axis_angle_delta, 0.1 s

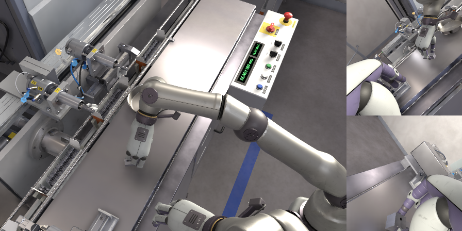R 657 -163 47, 21 8 -98, -5 100 7, 0, tips 16 32 137, 24 64 138, 6 31 81, -11 27 72. L 461 52 226, 0 0 -100, -94 35 0, 106, tips 17 12 136, 28 -115 137, 5 -116 138, -18 -116 134. Camera 476 251 958, 10 -56 -82, -97 -24 4

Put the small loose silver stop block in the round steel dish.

right position: 0.2 -3.8 2.7; rotation: 0.00 0.00 -1.00 6.5; thumb: 0.3 1.5 -0.4; index: -0.1 -1.5 -0.6; middle: 0.0 0.1 -0.2; ring: 0.0 0.0 -0.1
left position: 0.0 0.0 0.0
